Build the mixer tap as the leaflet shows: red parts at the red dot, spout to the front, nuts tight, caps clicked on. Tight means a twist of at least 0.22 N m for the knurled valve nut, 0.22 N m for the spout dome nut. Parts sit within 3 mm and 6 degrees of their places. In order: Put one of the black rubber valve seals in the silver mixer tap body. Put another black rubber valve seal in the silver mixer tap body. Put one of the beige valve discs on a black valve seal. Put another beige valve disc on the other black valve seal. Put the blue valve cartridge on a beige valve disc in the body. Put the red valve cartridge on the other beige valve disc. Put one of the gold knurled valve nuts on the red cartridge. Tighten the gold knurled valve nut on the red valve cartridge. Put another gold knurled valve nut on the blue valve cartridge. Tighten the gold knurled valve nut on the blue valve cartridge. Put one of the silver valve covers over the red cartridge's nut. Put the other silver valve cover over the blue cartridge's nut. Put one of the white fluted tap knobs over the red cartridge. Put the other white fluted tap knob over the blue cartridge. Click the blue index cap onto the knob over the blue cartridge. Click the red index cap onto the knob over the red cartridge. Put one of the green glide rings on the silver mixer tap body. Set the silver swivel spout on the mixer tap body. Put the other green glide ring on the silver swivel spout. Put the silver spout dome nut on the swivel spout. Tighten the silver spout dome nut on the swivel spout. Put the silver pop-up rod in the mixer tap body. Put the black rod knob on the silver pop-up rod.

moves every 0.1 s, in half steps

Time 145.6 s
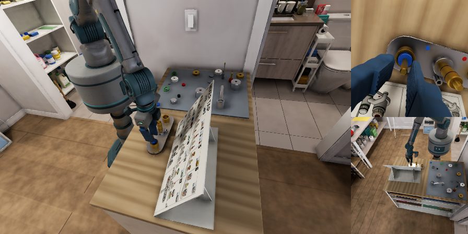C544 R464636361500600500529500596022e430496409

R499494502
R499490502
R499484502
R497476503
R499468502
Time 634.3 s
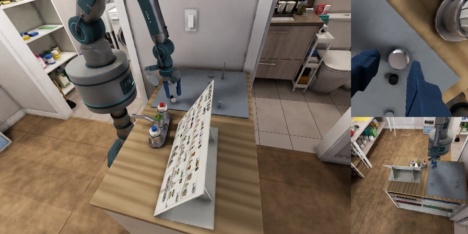C544 R479641431500600500403500476042e449487445

R499512506
R499508504
R499506504
R498504501
R498502501
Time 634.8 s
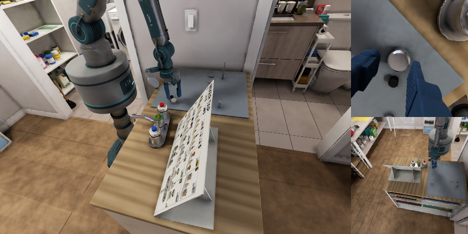C544 R479644432500600500403500477042e451489444

hold
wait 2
R498500501500500500505
R496504501
R494508501
R494508501
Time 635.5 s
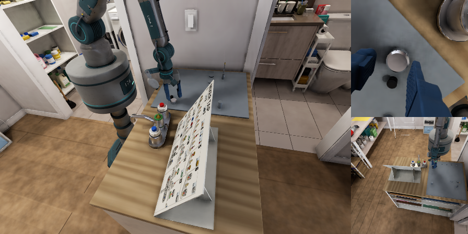C544 R478645432500600500403500477047e451490444

R496508501
R498510501
R500510502
R500510502
R498510501
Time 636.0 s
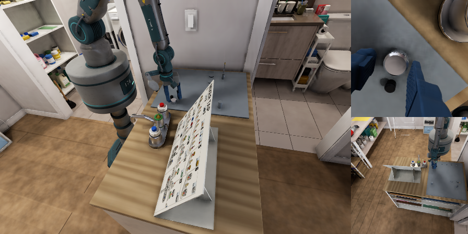C544 R478648432500600500403500477047e453492443

R498510501
R498510501
R498510501
R498508501
R500506500
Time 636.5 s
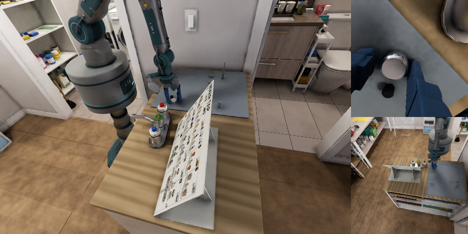C544 R478651432500600500403500477047e455495442

R500504502
R498502501
hold
hold
hold
R498500500
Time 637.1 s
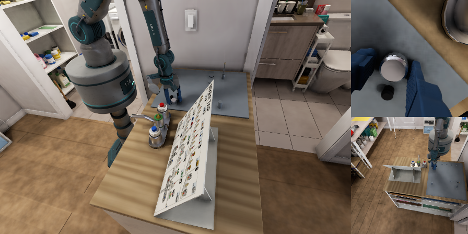C544 R478652432500600500403500477047e456496442

hold
R500500502
R500500502
R498498501
hold
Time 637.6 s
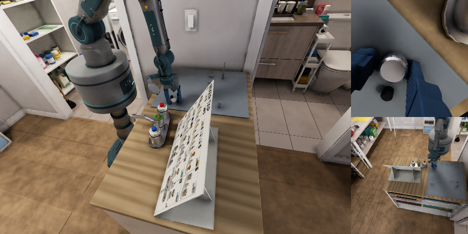C544 R478653432500600500403500477047e456496442

R500498502
hold
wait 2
R501498502500500500485
hold
R501496502
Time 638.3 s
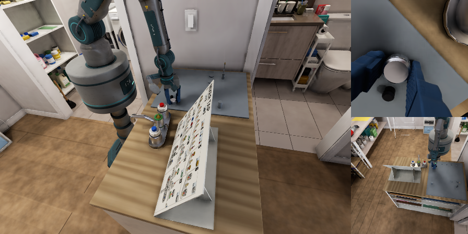C544 R478653432500600500403500477035e456496442

hold
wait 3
R498494500
R498492500
R500488502
R500484502
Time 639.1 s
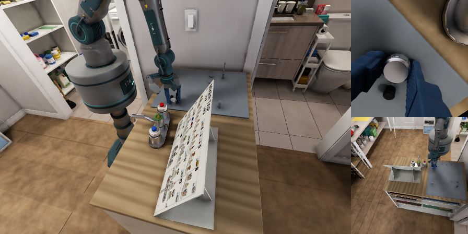C544 R478652432500600500403500477035e456495442

R500482502
R498482501
R498486501
R498490501
hold
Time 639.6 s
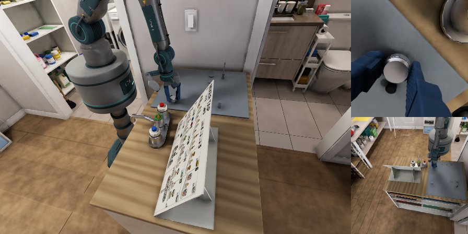C544 R478648432500600500403500477035e454492443

hold
hold
R498492500500500500492
R498486500
R498474500
R498466500
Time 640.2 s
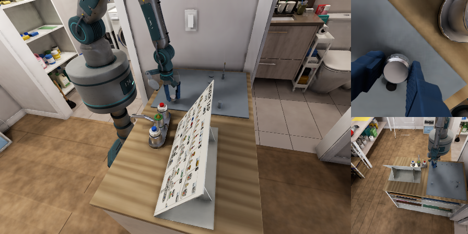C544 R478646432500600500403500477035e452490444

R497456497
R495448495
R494444490
R491446487
R487454478
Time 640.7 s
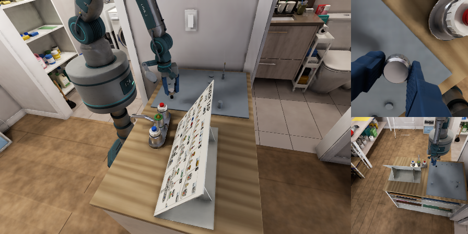C544 R477633430500600500403500477035e443481446

R483466467
R479480458
R476490453
R472496452498500500500
R473498450
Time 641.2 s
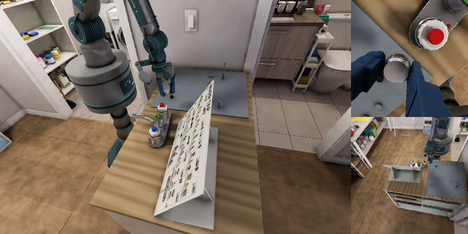C544 R473629420500600501403500477035e436479441

R473498450
R475496451
R474496453
R474496455
R474498455
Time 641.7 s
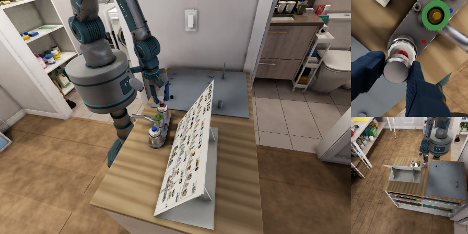C544 R465629405500600500403500477035e432479434

R476498455
R478498462
R483498469
R488498481
R495498488
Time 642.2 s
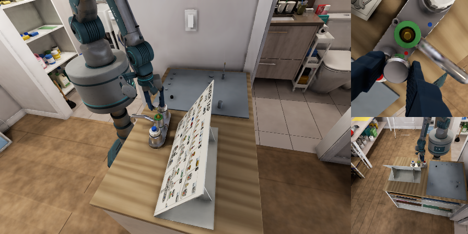C544 R461629396500600500403500477035e429481428

R497496495
hold
hold
hold
R500498500
R501498496
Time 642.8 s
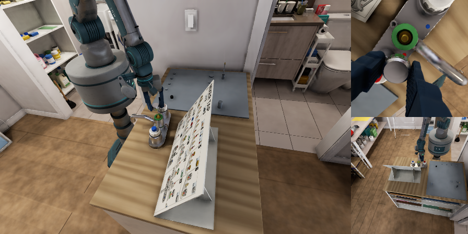C544 R460629395500600500403500477035e428481428

R500498492
R500496492
R500498492
R502498492
R502498492
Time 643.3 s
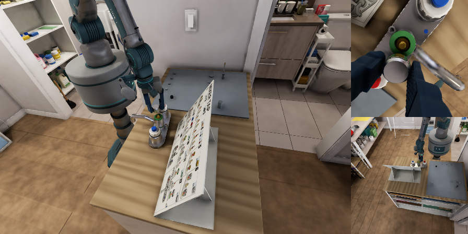C544 R461629392500600500403500477035e429482426

R502498490
R502498490
R502498492
R502498492
R500498490
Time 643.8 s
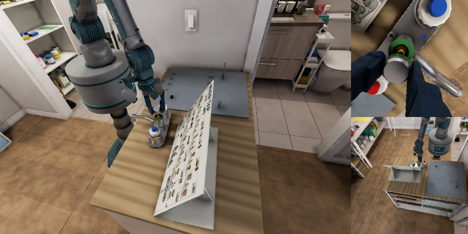C544 R462629389500600500403500477035e429483425

R500498490
R500498490
R502498492
R502500492
R501502494
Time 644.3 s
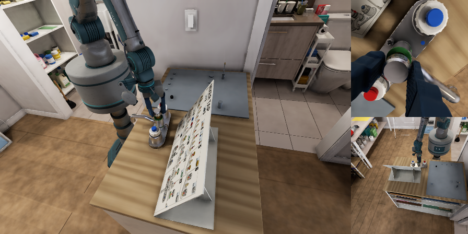C544 R463630386500600500403500477035e429484423

R499502498
R498500501
R499500504
R499500504
hold
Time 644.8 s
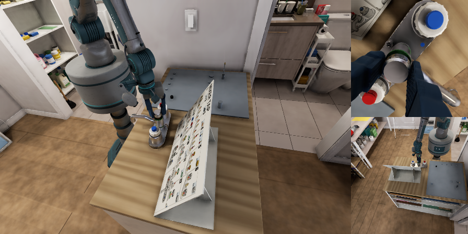C544 R463631385500600500403500477035e430485422

R498500501
hold
R500496502
hold
hold
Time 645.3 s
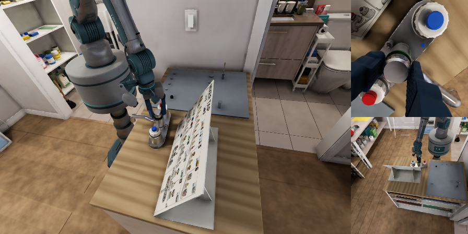C544 R463631385500600500403500477035e430485422

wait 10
R497494503
hold
hold
R500498502
hold
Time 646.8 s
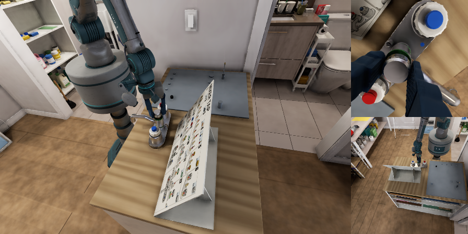C544 R463631385500600500403500477035e430485423

hold
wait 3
R498498501
R498500501
hold
R500500502
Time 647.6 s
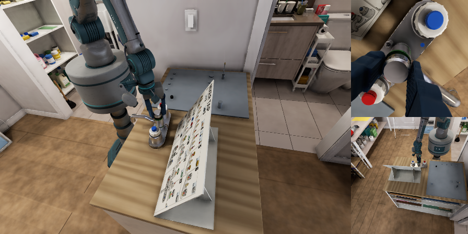C544 R463631385500600500403500477035e430485422

hold
R500502502
hold
R498504501
hold
hold
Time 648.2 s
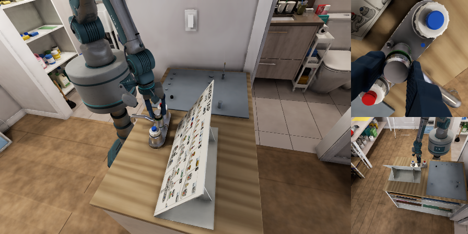C544 R463631385501600500403501477035e430485422

hold
hold
hold
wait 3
R499502504
R499500504
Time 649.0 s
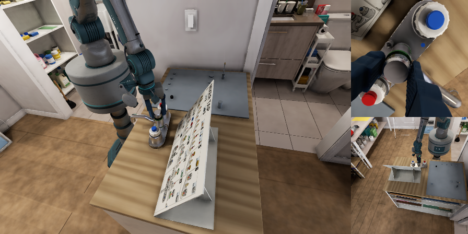C544 R463632385500600500403500477035e430485422

R499498504
hold
R497496505
hold
R499500504
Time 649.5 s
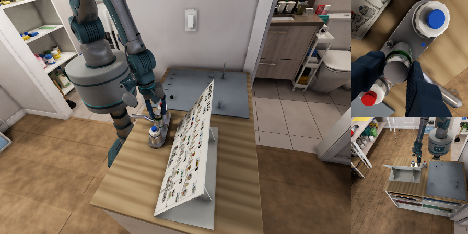C544 R463632386500600500403500477035e430485422

hold
R499500504
R499500504
hold
hold
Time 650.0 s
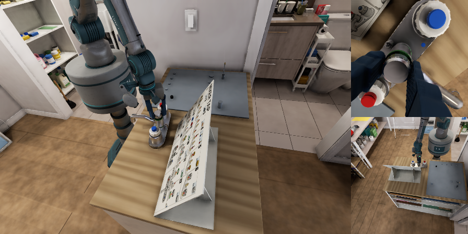C544 R463632386500600500403500477035e430486422

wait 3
R497498503
hold
R498500501
hold
R498500501
R498502501
R500496502
R498496501
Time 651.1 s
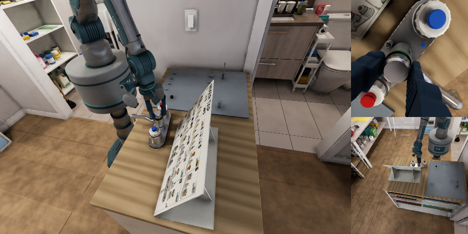C544 R463633386500600500403500477035e431486422

hold
hold
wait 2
R498496501500504500500
R499496504500516500500
R498498508500530500500
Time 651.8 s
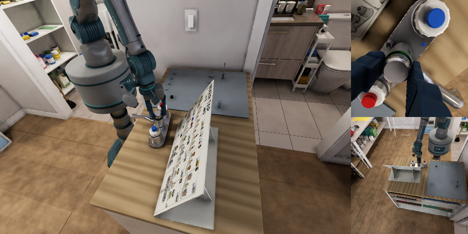C544 R463633386500600500402500481035e430486422

R498496508500536500500
R499496508500538500500
R500498508500538500500
R500498508500538500500
R499498508500538500500
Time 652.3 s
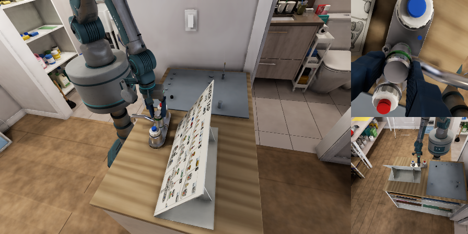C544 R463633387500600500401500515035e431486423

R499498508500538500500
R500498508500538500500
R500498508500538500500
R501498508500538500500
R502498508500538500500
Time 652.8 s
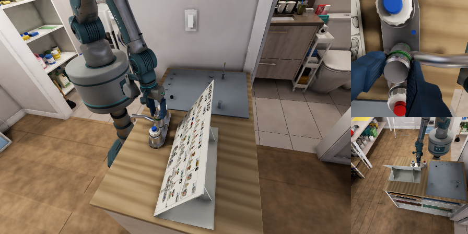C544 R464633389500600500413500548035e431485423

R502498508500538500500
R503498508500538500500
R502498509500536500500
R502498509500536500500
R503498508500538500500
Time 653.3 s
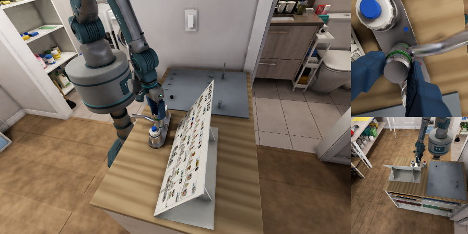C544 R465633390499600500434500575035e432485424

R503498508501538498500
R504498508501538498500
R503498507500538500500
R503498506500538500500
R504498506500536500500
